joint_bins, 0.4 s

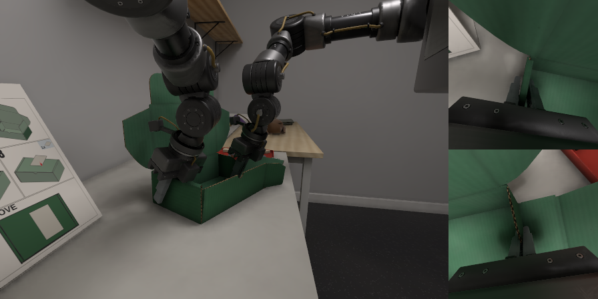R joints 89 2 -124 98 -62 -28 15, 525 -75 822, 39 -6 -92, -15 -99 0, 2. L joints 83 21 -112 95 -58 -35 -30, 591 155 829, 47 2 -88, -17 -98 -11, 15. Torso joints 756. Base. Camera 226 538 1052, 47 -85 -22, -87 -49 1

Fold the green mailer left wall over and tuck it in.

128 128 128 128 128 128 128 1 128 128 128 128 128 128 128 24 128 128 128 128
